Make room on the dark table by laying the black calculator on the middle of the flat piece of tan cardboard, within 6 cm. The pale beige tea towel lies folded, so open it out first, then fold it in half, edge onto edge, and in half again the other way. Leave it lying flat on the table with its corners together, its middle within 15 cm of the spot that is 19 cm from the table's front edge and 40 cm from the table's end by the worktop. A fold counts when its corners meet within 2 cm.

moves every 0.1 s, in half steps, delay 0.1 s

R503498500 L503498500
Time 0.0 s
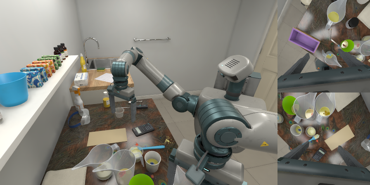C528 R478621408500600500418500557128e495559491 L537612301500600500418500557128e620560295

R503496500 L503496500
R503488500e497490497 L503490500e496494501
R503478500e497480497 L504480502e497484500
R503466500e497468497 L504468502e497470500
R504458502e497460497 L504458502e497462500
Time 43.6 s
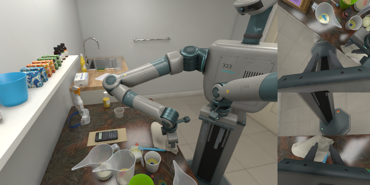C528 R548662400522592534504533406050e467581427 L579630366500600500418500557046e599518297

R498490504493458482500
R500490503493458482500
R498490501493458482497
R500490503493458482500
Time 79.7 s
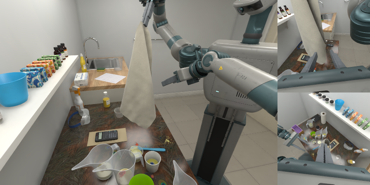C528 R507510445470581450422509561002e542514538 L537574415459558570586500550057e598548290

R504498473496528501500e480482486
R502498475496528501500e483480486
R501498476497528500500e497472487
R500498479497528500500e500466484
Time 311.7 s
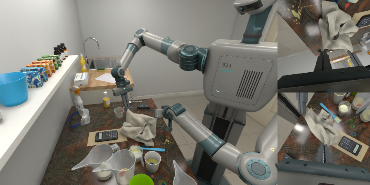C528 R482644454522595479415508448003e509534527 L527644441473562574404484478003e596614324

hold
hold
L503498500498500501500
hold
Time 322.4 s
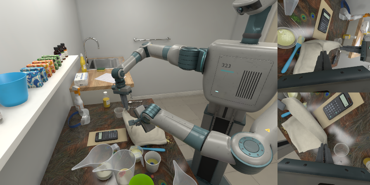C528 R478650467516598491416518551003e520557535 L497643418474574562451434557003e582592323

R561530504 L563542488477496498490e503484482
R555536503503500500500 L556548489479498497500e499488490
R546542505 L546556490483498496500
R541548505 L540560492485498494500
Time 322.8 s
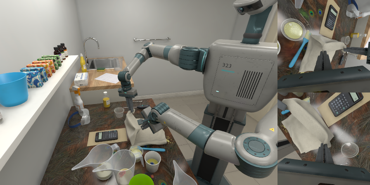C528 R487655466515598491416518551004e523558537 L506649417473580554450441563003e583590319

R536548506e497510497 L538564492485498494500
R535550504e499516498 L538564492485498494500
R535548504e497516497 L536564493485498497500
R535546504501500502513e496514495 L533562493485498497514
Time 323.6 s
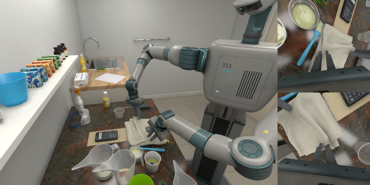C528 R499671467515598492416518551016e524562537 L517670416476588541447453571017e584595322

hold
R501492502500500500507 L504492499500500500505
R502458506497496497500 L508464494
R505422512492490494507e535466520 L514436486500500500503
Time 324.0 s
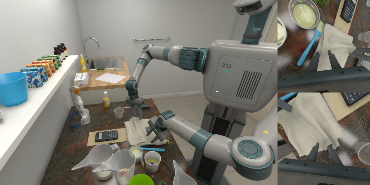C528 R499671467516598492416518551040e524562537 L518670416476588541447453571038e584595322

R515412518485482494500e559466526 L517424480
R529426522479478497506e578474531 L519434482497500500503
R545458525476474499500e585484530 L517454486497502500500
R556486529473470502507e584472528 L515472490497504500503
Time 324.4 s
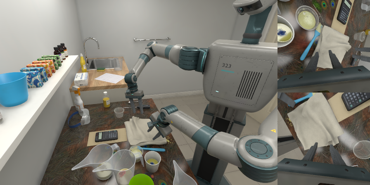C528 R500658469519597486412523542053e533556541 L520659413476588540447453571044e585589317

R563502528471468506500e571456522 L514482491497504500500
R564506530470466507507e556438513 L514484491497504500503
R567506530470466507500e543432508 L514486491
R565504531471468506506e536434506 L515486490498504501503
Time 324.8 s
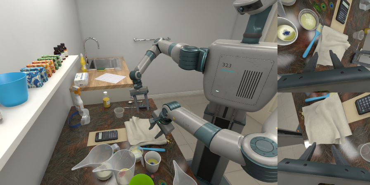C528 R509657474521595476407526524068e546549545 L521655412477589539448455573051e584586315

R565504531471468506500e531446503 L514486491498504501500
R565504531471468509506e528460500 L514486491497504503500
R565506531470468507500e531470503 L515486493496504501500
R563504531472470508500e527482501 L513486494
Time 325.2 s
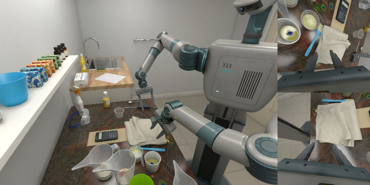C528 R521658480524589462403524497079e552539546 L524653409477589539450455574053e585584312

R545502522481478505500e516492500 L509488495
Re508496501 L506494498500502500503
hold
hold
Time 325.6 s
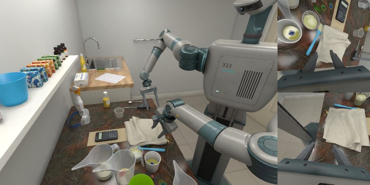C528 R529659484526585454404519481079e556536546 L525651409478590538451456576057e585582311

hold
hold
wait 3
R502500499 L502498499
hold
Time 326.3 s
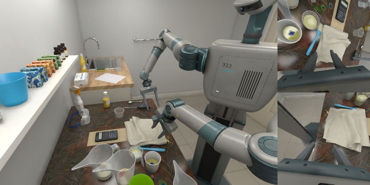C528 R529659484526585454404520481079e556536546 L525651409478590538452456576056e585582311

hold
hold
R514516470499496511479e458488491
R526532441500492521462e409472480
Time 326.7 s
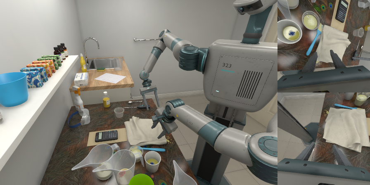C528 R529659484527585455404520481079e556536546 L525651408478590538452456576056e585582311

R533538428499490524500e386472473
R528532437500492521500e399492473
R521528451499494517500e451524489
R517528462499496511500e540562519
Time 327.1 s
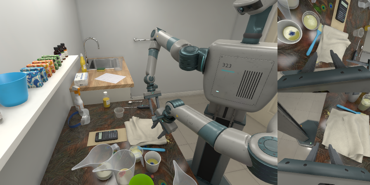C528 R533665473518588456403508476041e540533542 L525651408478590538452456576056e585582311

R512528471e617604537
R510532478e653630536 L504498502e498500501
R510536481e642636519 Le495494504
R507532484e599608506
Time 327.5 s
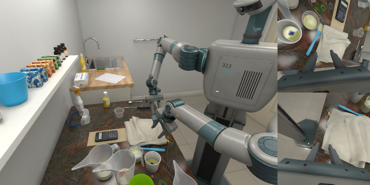C528 R535670468515588455403503474041e553547547 L525651409478590538452456576056e585582311

Re548562498
hold
hold
R503498500
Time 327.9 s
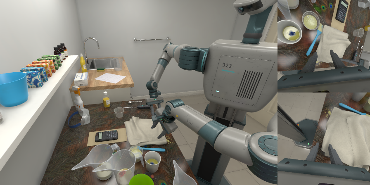C528 R536675466515588456403504474041e566561547 L525651408478590538452456576056e585581311

R503498500500500500490
hold
hold
hold
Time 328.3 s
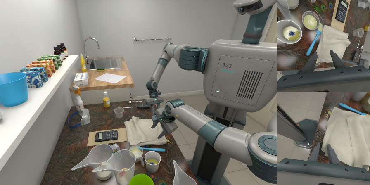C528 R536675466515588456403504474031e566561547 L525651408478590538452456576056e585581311

R503498500500500500489
hold
R503498500500500500490
hold
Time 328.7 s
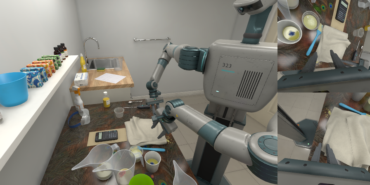C528 R536675466515588456403504474010e566561547 L525651408478590538452456576056e585581311

hold
hold
R503498500500500503495
R503498500500500503495
hold
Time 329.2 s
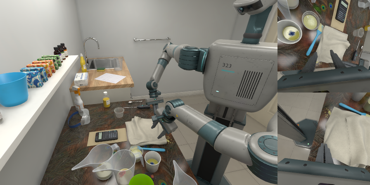C528 R536675466515588456403503474003e566561547 L525651408478590538452456576056e585581311

R503500500500500500500
hold
hold
hold
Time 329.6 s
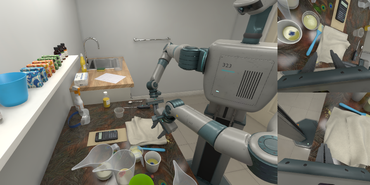C528 R536675466515588456403503474003e566561547 L525651408478590538452456576056e585581311

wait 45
R503494500
R503478503499500498500e480470501
R504462505e460438502
R505450506497500497500e448416500 Le498500501
R507448505497500497500e445410497
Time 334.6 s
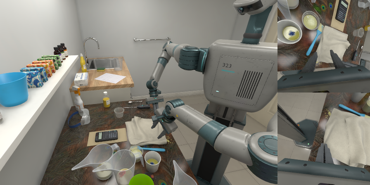C528 R536672466515588455403504474003e564556547 L525651408478590538452456576056e585581311

R507446505e448412491
R507452505496498498500e454424489
R505466503e472450492
hold
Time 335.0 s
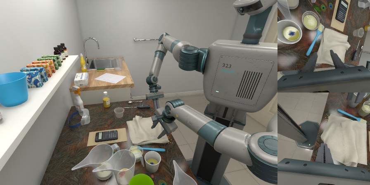C528 R537663467517587454404505474003e555541546 L525651408478590538452456576056e585581311

hold
hold
hold
R498490494500500497500e481494495 L523510502489504509500
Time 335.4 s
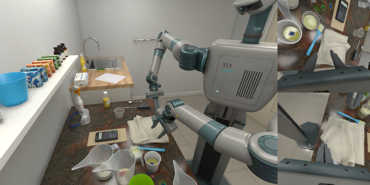C528 R537661467517587453404505473003e553538546 L525651408478590538452456576056e585581311

R494482490499500496500e464482491 L539522503481510518500
R488476486499500496500e453474487 L555530506475514526500
R487474485499500496500e454474486 L555530506475516529500
R487474485499498496500e464480488 L556530508475516529500
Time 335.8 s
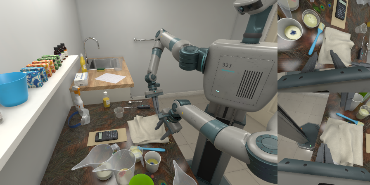C528 R535659466519586453404507473003e549535545 L531655409470591530461460583056e585581312

R487474485499498496500e474488491 L556530508475516526500
R487474485498498494500e483492496 L556530508475516526500e504546523
R487476485e487496498 L553526507475516526500e511562525
R491482489499500496500e492498496 L538518505e516556516
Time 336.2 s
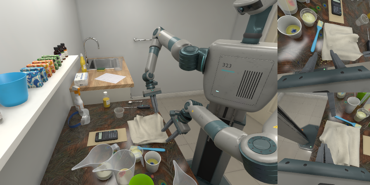C528 R533655463522585453404509472003e544532543 L539660410459589521474466590056e585585314

L520508502491504511500e506528510
R502496499 Le501508504
hold
hold
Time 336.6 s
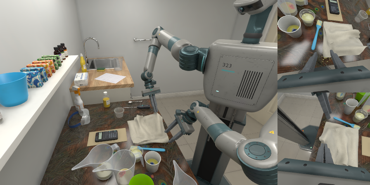C528 R531653462524585453405511472003e542531543 L544662410453586517481471594056e587592316

L504498502
hold
R505502503500500503500
R514512514502502506500e493486495
R525522526503504510500e487478490
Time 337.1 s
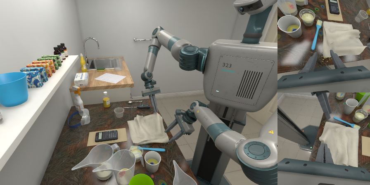C528 R531653462524585453405511472003e542531543 L544662411453587516480472594056e587593316

R533528533505504512500e492478494
R534530534505504512500e511496501 L502498499
R530532532503504510500e522508508
R526534531502504509500
